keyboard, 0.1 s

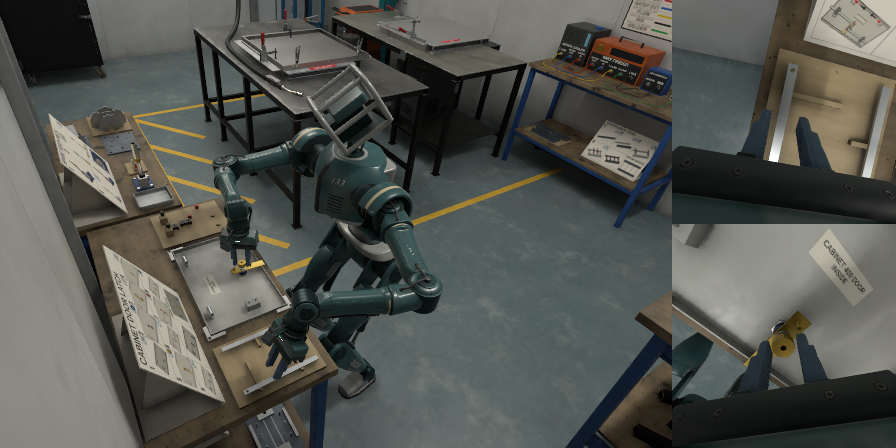R -251 999 1056, -1 100 0, -100 -1 4, 31. L -102 988 659, -35 91 -22, -54 0 84, 31. Base. Camera 1055, 3 62 79, 100 -5 0

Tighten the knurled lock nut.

R> q12
